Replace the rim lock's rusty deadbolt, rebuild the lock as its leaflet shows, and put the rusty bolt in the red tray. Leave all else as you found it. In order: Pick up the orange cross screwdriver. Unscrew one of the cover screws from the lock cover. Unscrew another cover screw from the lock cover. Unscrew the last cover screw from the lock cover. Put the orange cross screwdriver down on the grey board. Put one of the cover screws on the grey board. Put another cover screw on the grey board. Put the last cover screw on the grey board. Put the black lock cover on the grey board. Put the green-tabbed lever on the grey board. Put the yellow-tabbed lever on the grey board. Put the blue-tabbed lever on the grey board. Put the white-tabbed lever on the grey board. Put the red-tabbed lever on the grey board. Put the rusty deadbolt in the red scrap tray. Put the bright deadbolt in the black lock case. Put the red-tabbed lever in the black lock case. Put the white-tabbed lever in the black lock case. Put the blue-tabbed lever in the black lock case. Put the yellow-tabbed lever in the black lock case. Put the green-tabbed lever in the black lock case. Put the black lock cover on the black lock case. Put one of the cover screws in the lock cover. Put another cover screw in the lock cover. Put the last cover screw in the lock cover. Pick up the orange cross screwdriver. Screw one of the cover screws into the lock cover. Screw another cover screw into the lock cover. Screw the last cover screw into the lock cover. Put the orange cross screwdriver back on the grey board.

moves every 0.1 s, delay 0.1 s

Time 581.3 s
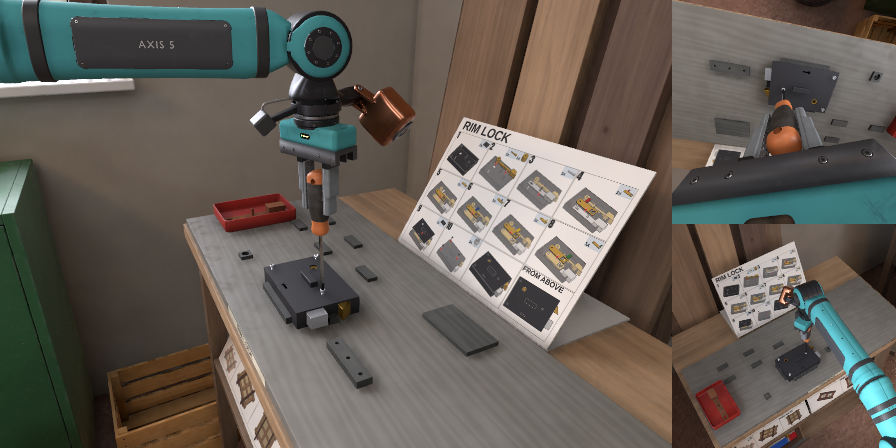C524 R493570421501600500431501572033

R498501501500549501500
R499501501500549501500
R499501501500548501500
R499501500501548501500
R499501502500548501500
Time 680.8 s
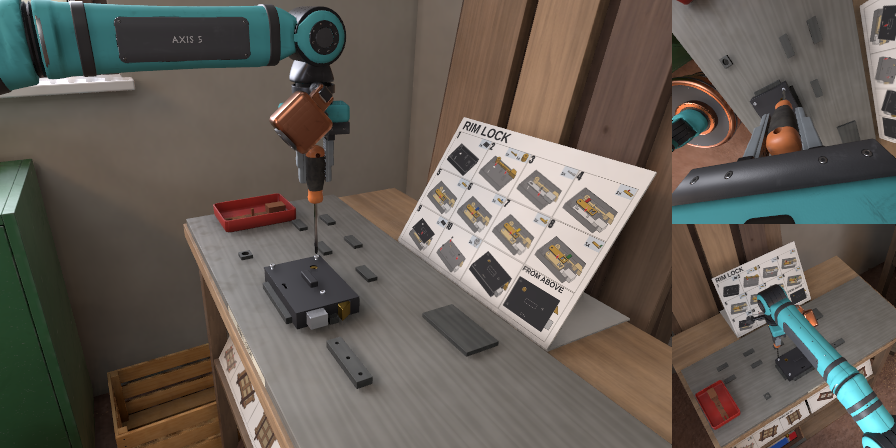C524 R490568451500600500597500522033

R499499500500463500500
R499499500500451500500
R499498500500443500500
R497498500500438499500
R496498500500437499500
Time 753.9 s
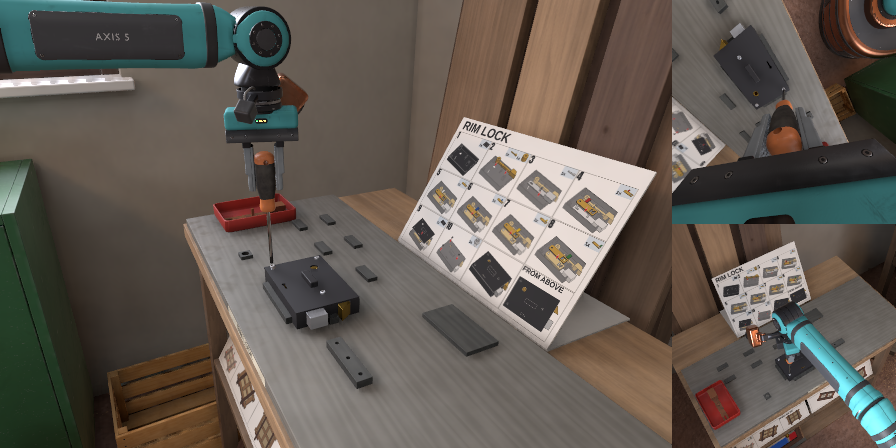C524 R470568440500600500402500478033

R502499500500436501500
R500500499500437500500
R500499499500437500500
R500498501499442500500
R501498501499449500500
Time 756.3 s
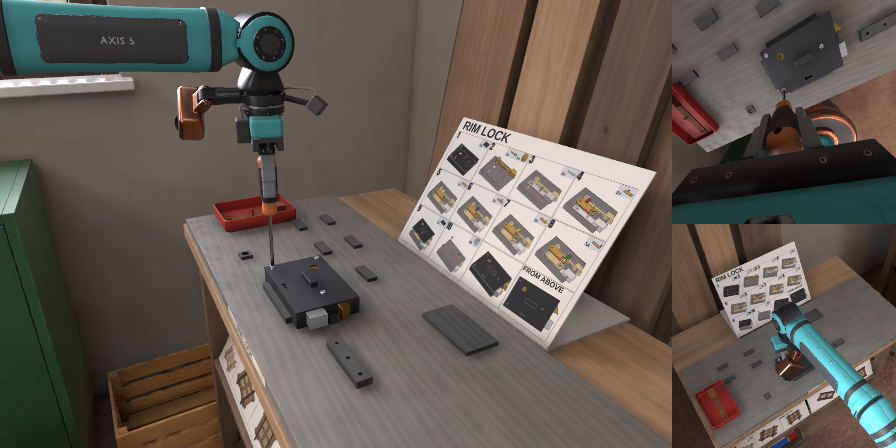C524 R471570441500600500520500402033

R498500500500519500500
R500500500500528501500
R499500498501537501500
R499501498501543501500
R498501498501547500500
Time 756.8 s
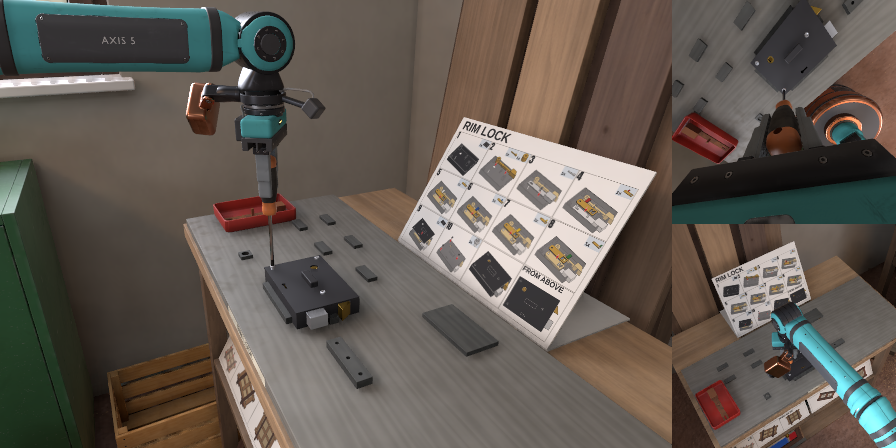C524 R471570441500600500483500402033

R497501499500548500500
R498501499500548501500
R498501500500548501500
R498501500500548501500
R498501499500548501500
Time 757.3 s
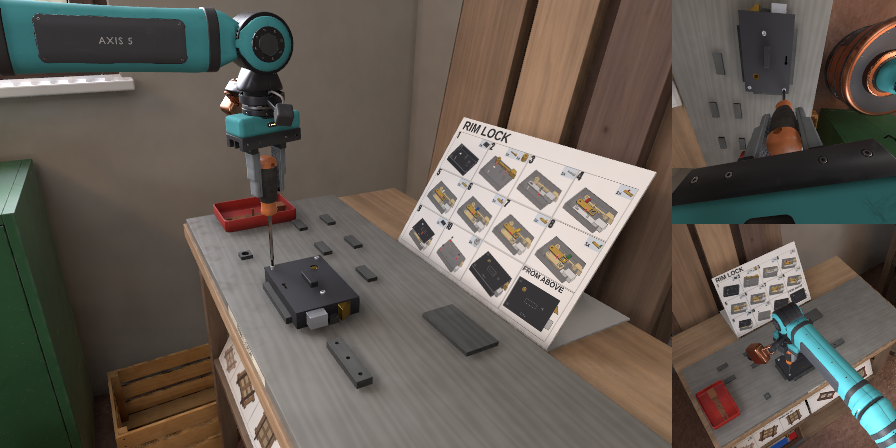C524 R470570441500600500421500439033

R497501500500548500500
R497501500500548500500
R498501500500548501500
R497501499501548501500
R497501499501549501500
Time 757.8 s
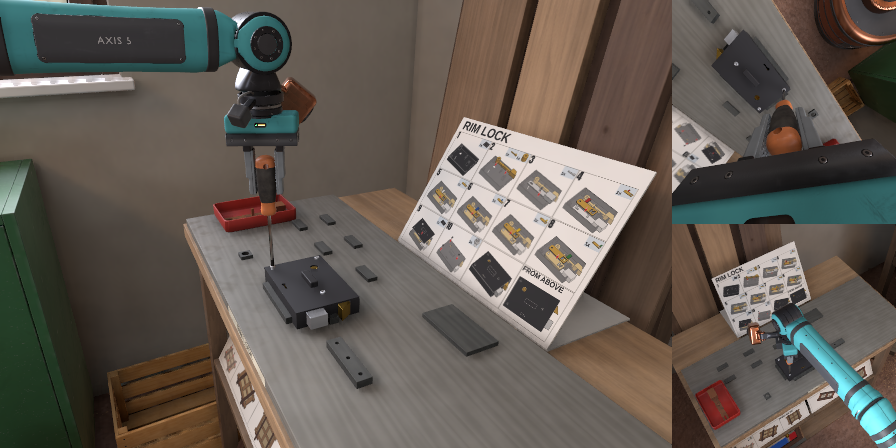C524 R470570441500600500400500507033

R498501501500549501500
R498501501500548501500
R498501501500548501500
R498501501500548501500
R499501501500548501500
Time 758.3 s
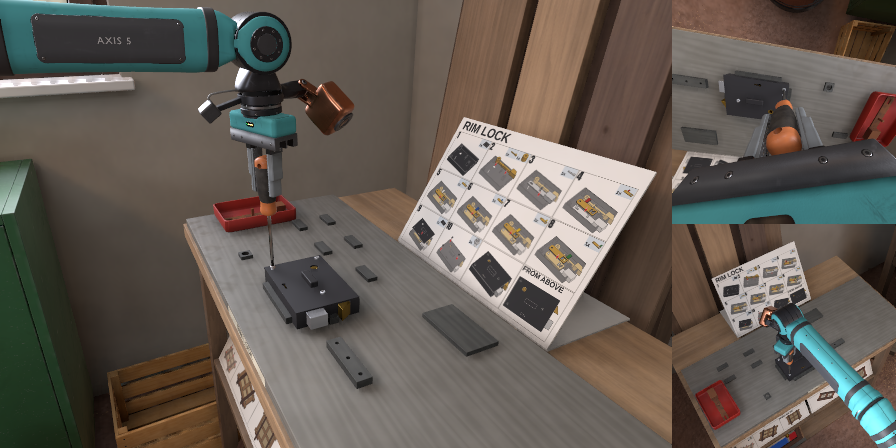C524 R470570441501600500432500573033

R499501501500548501500
R500501501500548501500
R498501500501548500500
R498501500501548500500
R499500502500548500500
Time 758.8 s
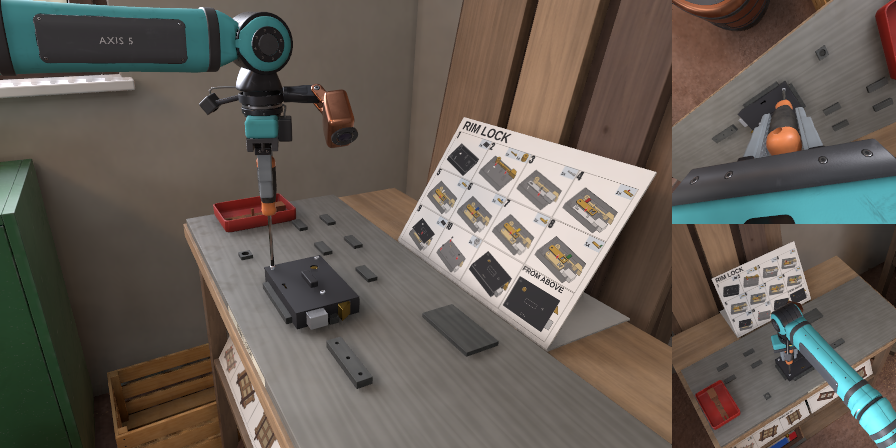C524 R470570441500600500498500600033

R500500502500548501500
R501500502500548501500
R500500500501548500500
R500500500501548500500
R500500500501548500500
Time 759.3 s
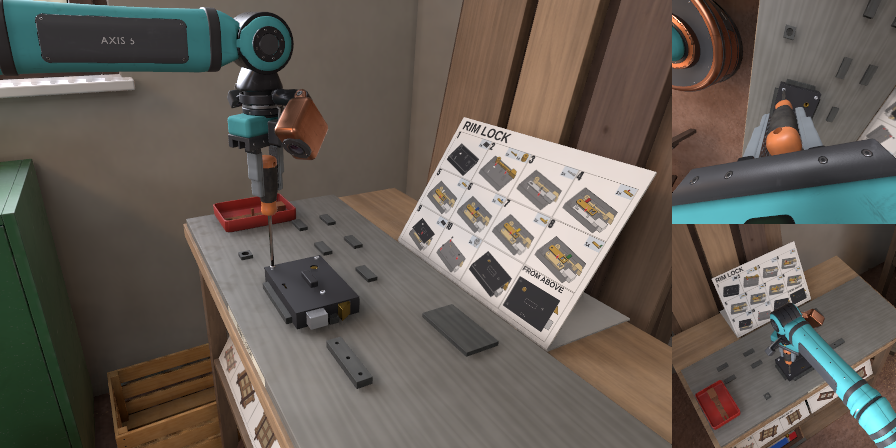C524 R470570441500600499566500575033

R499501499501544500500
R499501499501538500500
R499501499501528500500
R500501500500519501500
R500501500500510501500
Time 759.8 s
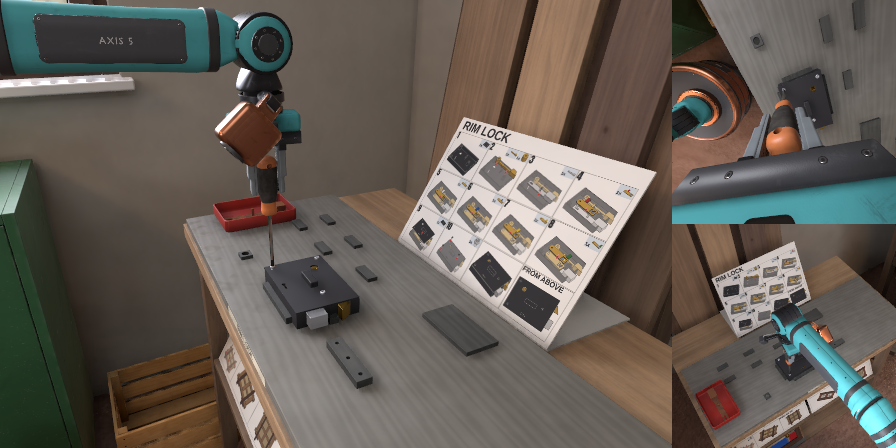C524 R471570441501600500596499526033

hold
hold
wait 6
R499498499
R499496499
R499493499
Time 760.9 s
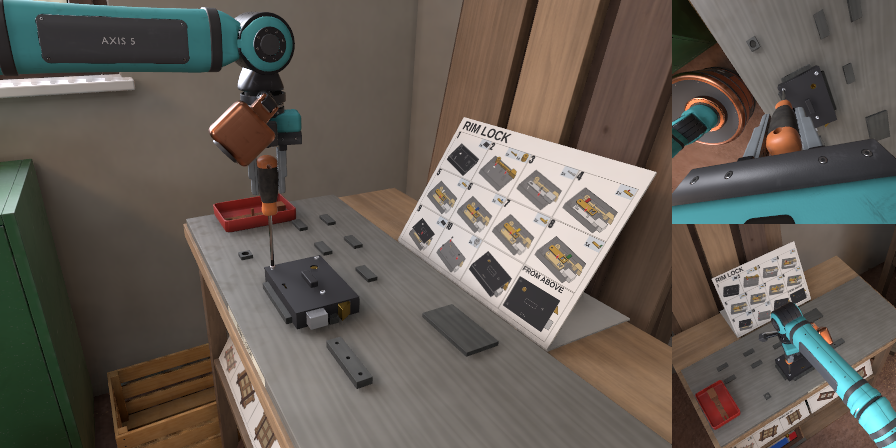C524 R471570441500600500598500520033

R499492500
R499494500500495500500
R499497500500488500500
R499498500500475500500
R497498501500462499500
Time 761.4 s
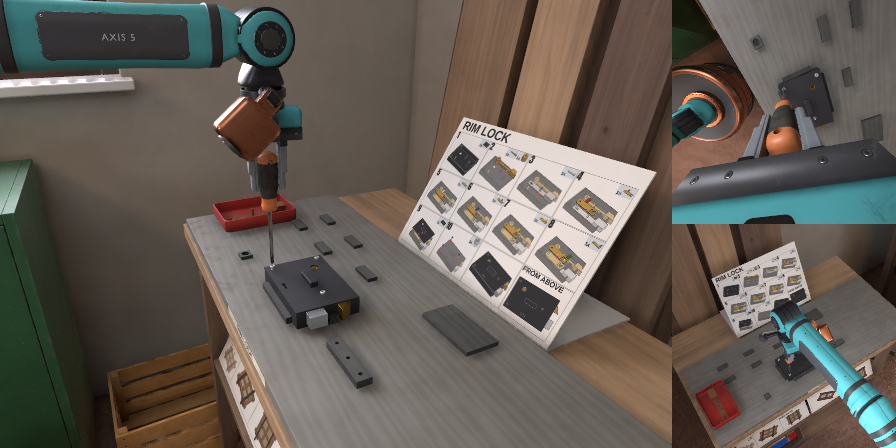C524 R471569441500600500596500529033

R497498501500450499500
R497499500500443499500
R499499499500439500500
R499499499500437500500
R499498498501436500500
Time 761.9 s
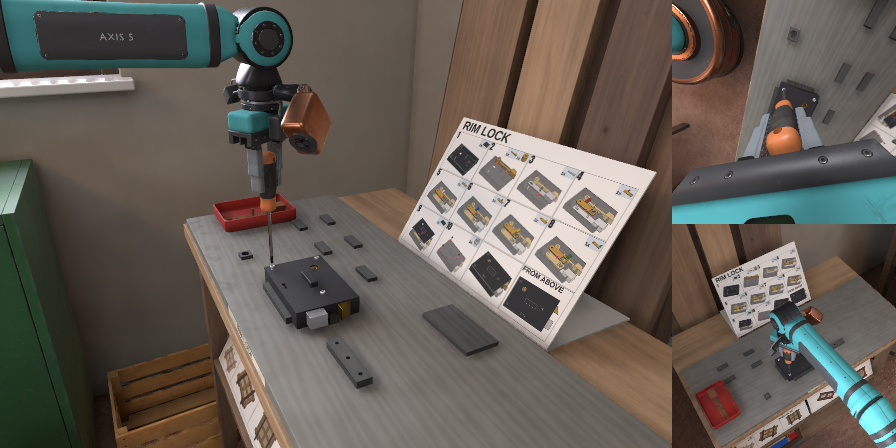C524 R470569442500600500545500589033

R498498498501436500500
R498498497501436500500
R498499499500436500500
R499499499500436500500
R499498499501436500500
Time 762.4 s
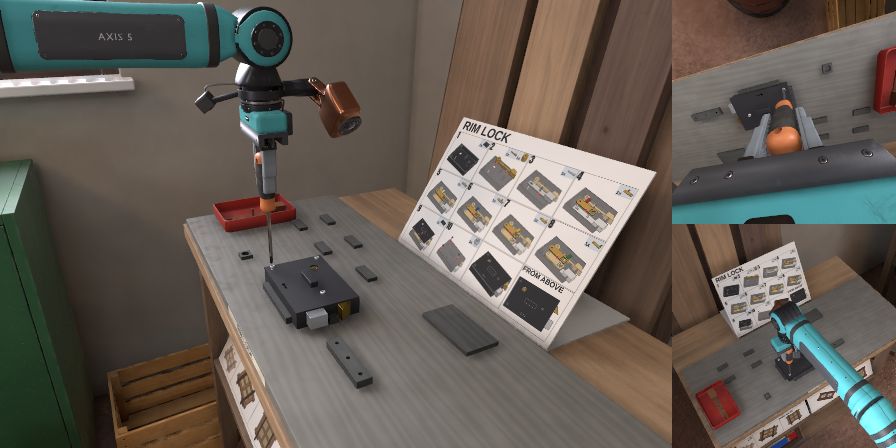C524 R470568441500600500451500587033

R499498498501436500500
R499498498501437500500
R500499499500437500500
R500499498500436500500
R500499498500436500500
